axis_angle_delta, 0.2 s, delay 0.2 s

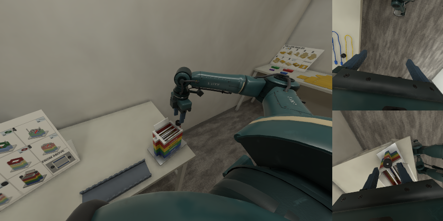R 409 -314 197, 0 0 -100, -99 17 0, 50. L 131 459 227, 0 0 -100, -100 0 0, 110. Base. Head -32 40. Camera 101 -45 578, 65 -41 -64, -53 -85 0

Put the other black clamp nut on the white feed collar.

right position: -5.3 -3.8 2.2
left position: 5.7 3.5 -2.3; rotation: 0.00 0.00 1.00 17.5; gripper: 5.5
base: 0.0 0.0 0.0
